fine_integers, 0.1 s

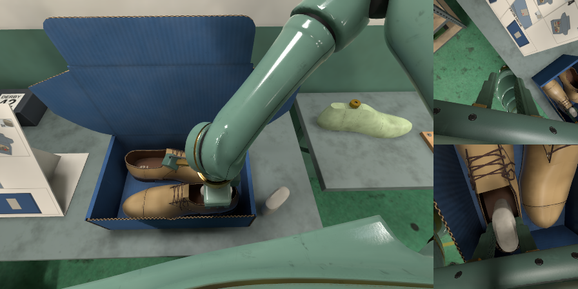R 281 -43 92, 6 1 -100, 99 -15 6, 31. L 235 456 357, 17 1 -99, 49 -87 8, 30. Base. Head -12 57. Camera 122 -14 546, 53 -11 -84, -20 -98 0
28095,-4348,9162,23577,20207,776,3127,23465,45603,35697,29949,7869,2606,3010,0,0,0,-2023,9997

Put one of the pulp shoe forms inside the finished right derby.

28087,-4428,8871,23578,20206,785,2698,23455,45598,35698,29950,7869,2605,3010,-1,-17,3,-2046,9982
